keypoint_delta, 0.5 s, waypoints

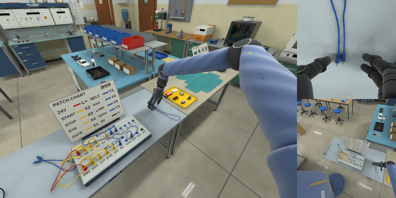R 52 698 793, -20 98 3, -65 -11 -75, 79, tips 0 -51 176, 15 50 178, -15 50 178. Base. Head -2 38. Camera 752, 0 62 78, 100 0 0

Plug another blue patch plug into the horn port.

R500506499503500505497500499t500500500i500500500m500500500 B500500500
